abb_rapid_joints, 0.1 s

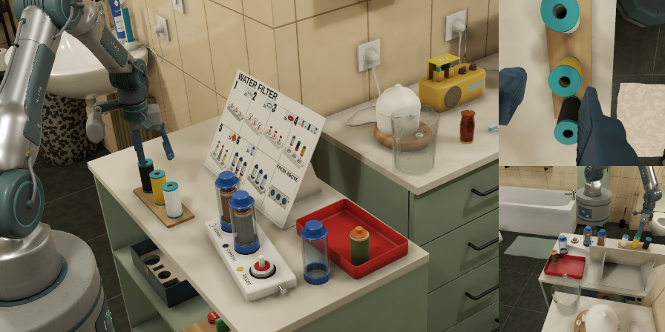R joints -66 43 97 0 39 -29, 266 528 924, 0 0 -100, -100 -8 0, 56. Torso joints 245. Base. Camera 394 -1164 1838, 7 86 -50, 99 -14 -10
MoveAbsJ [-65.9,43.3,97.4,0.1,39.1,-29.1], vmax, fine, tool0;
g_MoveTo 55.9;
Set_torso [244.6];
Set_base [0.0,0.0,0.0];

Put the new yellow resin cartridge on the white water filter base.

MoveAbsJ [-65.8,43.8,97.6,0.2,38.4,-29.2], vmax, fine, tool0;
